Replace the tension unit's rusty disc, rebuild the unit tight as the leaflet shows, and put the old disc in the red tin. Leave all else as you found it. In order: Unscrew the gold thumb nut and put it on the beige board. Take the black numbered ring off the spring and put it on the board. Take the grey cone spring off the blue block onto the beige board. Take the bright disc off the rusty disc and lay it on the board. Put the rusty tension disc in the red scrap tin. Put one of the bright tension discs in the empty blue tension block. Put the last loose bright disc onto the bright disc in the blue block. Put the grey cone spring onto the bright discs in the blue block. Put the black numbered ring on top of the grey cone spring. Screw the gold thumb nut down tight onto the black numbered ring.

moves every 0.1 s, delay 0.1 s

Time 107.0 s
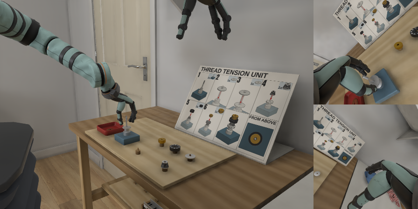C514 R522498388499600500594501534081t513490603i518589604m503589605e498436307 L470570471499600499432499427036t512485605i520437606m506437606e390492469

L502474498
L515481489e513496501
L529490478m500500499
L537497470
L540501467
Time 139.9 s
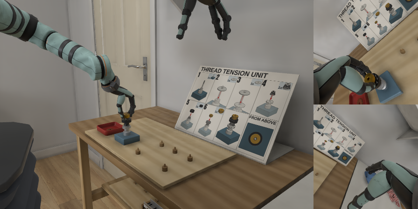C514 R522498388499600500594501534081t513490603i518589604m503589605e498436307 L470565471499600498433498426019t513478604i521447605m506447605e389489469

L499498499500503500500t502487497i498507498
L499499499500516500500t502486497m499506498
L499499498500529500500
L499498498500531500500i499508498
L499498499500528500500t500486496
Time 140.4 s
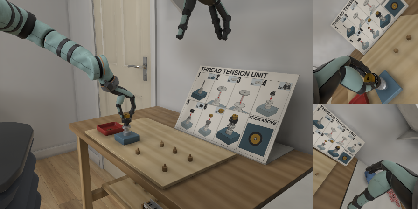C514 R522498388499600500594501534081t513490603i518589604m503589605e498436307 L470565471498600499417498444019t515478604i520447606m505447605e386486470

L499498499500526500500
L499499498500524499500
L499498498500523499500
L499498498500523500500
L500498499500523500500
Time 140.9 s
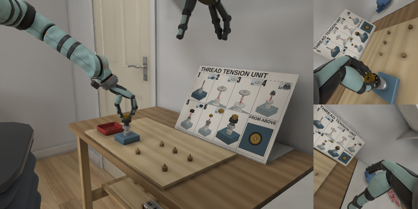C514 R522498388499600500594501534081t513490603i518589604m503589605e498436307 L470565471499600500401499490018t514477604i521446606m505446605e387479470

L500498499501523500500
L500498498501523500500t499487496i498509497
L499498498500524500500
L499499498500527500500
L499499498500531500500
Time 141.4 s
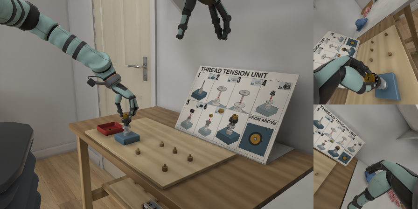C514 R522498388499600500594501534081t513490603i518589604m503589605e498436307 L471565471499600501406498533018t514477604i521447606m505447605e389481470

L499498498500539500500
L499498498500546500500
L499498498500550501500
L499498498501552501500
L499498498501552500500
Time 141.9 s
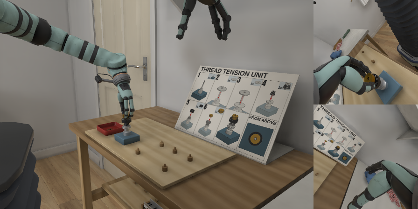C514 R522498388499600500594501534081t513490603i518589604m503589605e498436307 L471565470500600501457499590019t513478604i520447605m505447605e400493468

L499498498501552500500
L498498498501552500500
L498498499502552500500
L499498499502552501500
L499498499502553501500
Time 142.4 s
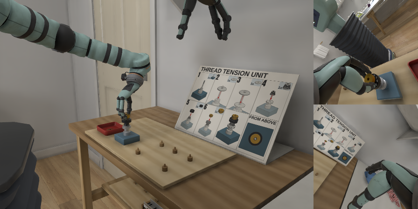C514 R522498388499600500594501534081t513490603i518589604m503589605e498436307 L470565469503600500553498585019t513478604i520447605m505447605e420498462

L498498499501554500500
L498498499501553500500
L499498499502552500500
L499498499502551500500
L499498499501548500500t499486497
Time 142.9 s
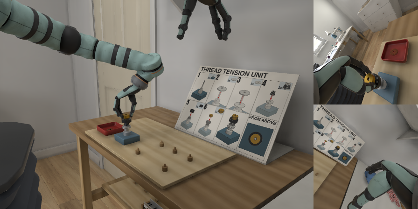C514 R522498388499600500594501534081t513490603i518589604m503589605e498436307 L469565469502600497600498500019t513478604i520448605m505447605e424500460

L499498500501545500500
L499498500501543500500
L499498499502538499500
L499498499502523499500
hold
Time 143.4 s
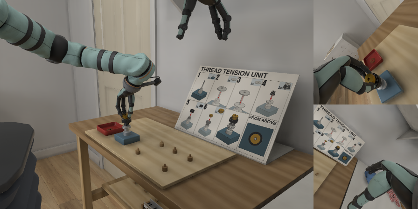C514 R522498388499600500594501534081t513490603i518589604m503589605e498436307 L468565470500600497567498425019t513479605i520448605m505448605e413507461

hold
hold
Lt499492498i499503499m500502499
L499498499501499499500t500501500i500501500m500501500
L499498499501497500500i500499500m500499500
L499498499501492500500t500501500i500498500m500498500
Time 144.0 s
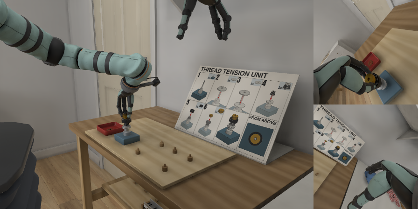C514 R522498388499600500594501534081t513490603i518589604m503589605e498436307 L468565470500600497562498421020t513480605i520447605m505447605e412508461

L499498499500475499500t500501500i500497500m500497500
L499498499500458499500t500502500i500497500m500497500
L500498499500450500500t500506500i500491500m500491500e529477498
L500497499500448500500t500506499
L500496500501448499500t500503500
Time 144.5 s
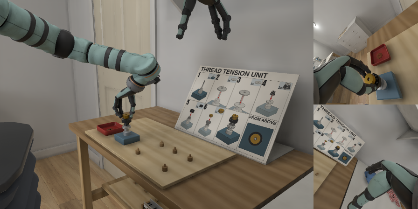C514 R522498388499600500594501534081t513490603i518589604m503589605e498436307 L468565470501600497594498467028t513483605i520443605m505443605e422501461

L499496500501448499500t500499500
L498497499500449500500
L498498498499450500500
L499498499500450499500
L499498499500450499500
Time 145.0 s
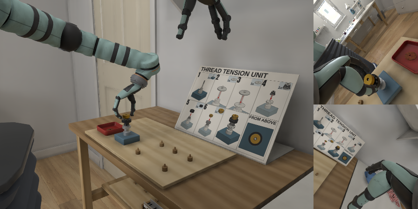C514 R522498388499600500594501534081t513490603i518589604m503589605e498436307 L469565469503600500579498562036t513485605i520437605m505437605e425497461

L499499499500449499500
L499499499500449499500
L498498498499450499500
L498497498499450499500
L499498498500450499500
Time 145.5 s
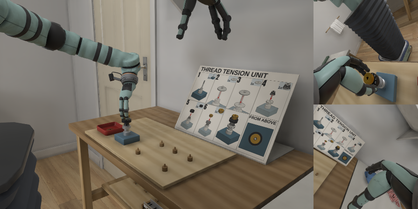C514 R522498388499600500594501534081t513490603i518589604m503589605e498436307 L470565470501600503491497600036t513485605i520437605m505437605e408496467

L499499498500449499500
L499498499500449498500
L499498499500451498500
L499498498500458499500
L499498497501466499500e500474502
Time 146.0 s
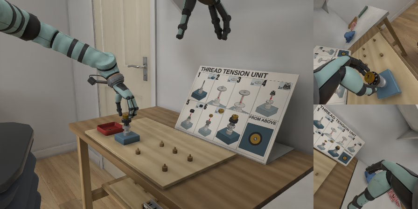C514 R522498388499600500594501534081t513490603i518589604m503589605e498436307 L470565472498600502412498548036t513485605i520437605m505437605e388487470

L499498497501471499500
L499498496499474499500e498493500
L499498496499475499500e491510499
L499498498500474499500e488518498
L500498499500471499500
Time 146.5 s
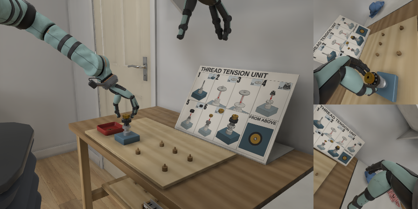C514 R522498388499600500594501534081t513490603i518589604m503589605e498436307 L470565471498600501400498493036t513485605i520437605m505437605e386480470

L500498499501466499500
L500498499501460500500
L501498499500454500500e513525498
L501498499500450500500
L500498498501448500500
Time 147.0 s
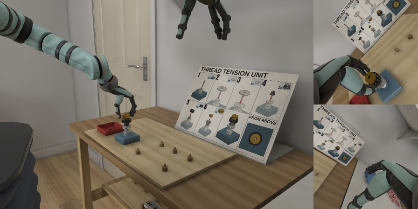C514 R522498388499600500594501534081t513490603i518589604m503589605e498436307 L469565472499600499429498430036t513485605i520437605m505437605e386491469

L499498498501448500500
L499499498500449501500e537525490
L500498498501458501500
L500498498501478501500
hold
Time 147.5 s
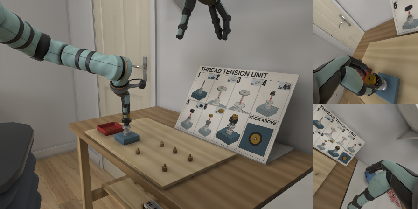C514 R522498388499600500594501534081t513490603i518589604m503589605e498436307 L468565471501600499515499401036t513485605i520437605m505437605e401505465

L499498498500499501500
hold
hold
Lt500494500i500505500m500504500
Lm500505500
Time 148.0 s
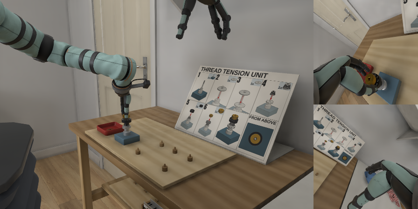C514 R522498388499600500594501534081t513490603i518589604m503589605e498436307 L468565471500600499520499402036t513485605i520437605m505437605e403506464

Lt500494500i500505500
Lt500494500i500506500m500505500
Lt500500499i500505500m500505500
Li500506500m500505500
Li500506500m500505500
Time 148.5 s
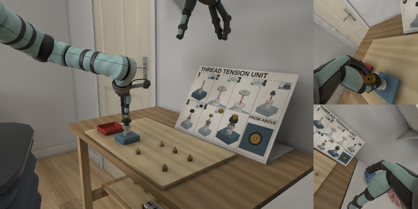C514 R522498388499600500594501534081t513490603i518589604m503589605e498436307 L469565471500600499520499402023t513480605i520445606m505444605e403506464

Li499501500m500505500
L499498499500506500500m500505500
L500498498500523500500i499503499m500501499
L500498498500536500500t500494499i499506498m500502498
L500498499500541499500t500489498i499509498m500503498
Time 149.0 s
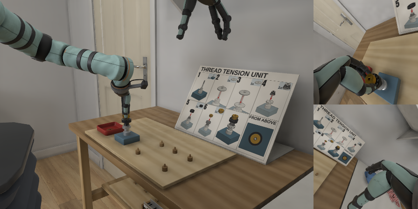C514 R522498388499600500594501534081t513490603i518589604m503589605e498436307 L469565471500600499504499400022t513482604i520446606m505449606e400505465

L500498499499542499500t500486497i499510497m500506497
L500498498500543500500m500505498
L500498498500541500500
L500498498499537500500m500505498
L499498498499533500500m500506498
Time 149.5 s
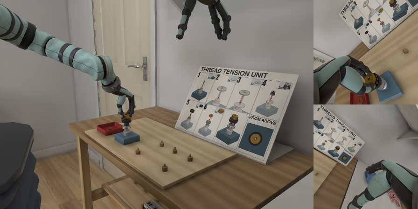C514 R522498388499600500594501534081t513490603i518589604m503589605e498436307 L470565472498600499432498427019t513479604i521448606m505449605e386494468

L499498498500529500500
L499498498500525500500
L499498499499523500500
L499498498499522500500
L499498498500522500500
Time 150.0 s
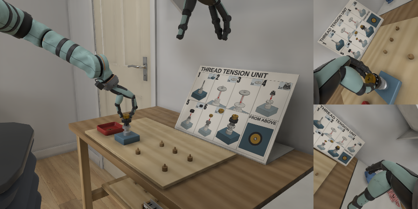C514 R522498388499600500594501534081t513490603i518589604m503589605e498436307 L471565471497600501404498474019t513479604i521448606m505449605e384485469

L499498499500522500500
L499498499499521500500
L499498499500522500500
L499498499500522500500
L499498499499523500500
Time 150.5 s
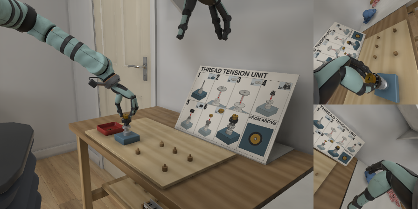C514 R522498388499600500594501534081t513490603i518589604m503589605e498436307 L471565471498600502401498516019t513479604i521448606m505449605e387481470

L499498498499525500500
L499498498500528500500
L499498498500534500500
L499498498499540501500
L499498499499546501500
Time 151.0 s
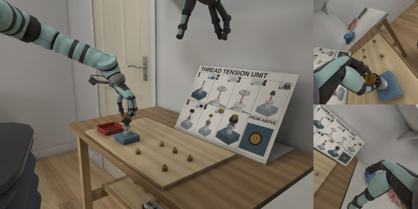C514 R522498388499600500594501534081t513490603i518589604m503589605e498436307 L471565470499600502423498563019t513479604i521448606m505449605e390491469

L499498498500550500500
L499498498500550500500
L498498499500549500500
L498498499501548500500
L499498498501548501500
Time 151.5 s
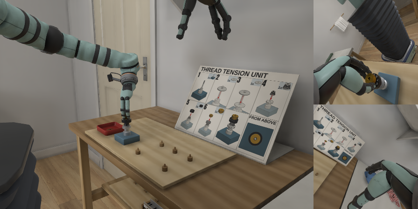C514 R522498388499600500594501534081t513490603i518589604m503589605e498436307 L471565469502600500504500600019t513479604i521448606m505449605e410499465

L499498499501549501500
L499498499500550500500
L499498499500551500500
L499498499501551501500
L499498499501551501500
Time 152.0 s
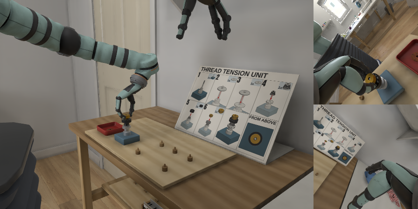C514 R522498388499600500594501534081t513490603i518589604m503589605e498436307 L470565469503600497583499555019t513479604i521448606m505449605e425501459

L499498499501550500500
L500498499501548500500
L500498499500545500500
L500498499500541500500
L500498499501537500500
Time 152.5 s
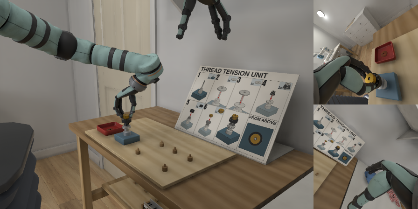C514 R522498388499600500594501534081t513490603i518589604m503589605e498436307 L468565469500600496594499466019t513479604i521448606m505449605e421504460

L500498499501534500500
L500498499501527500500
L500497498501514500500
hold
hold
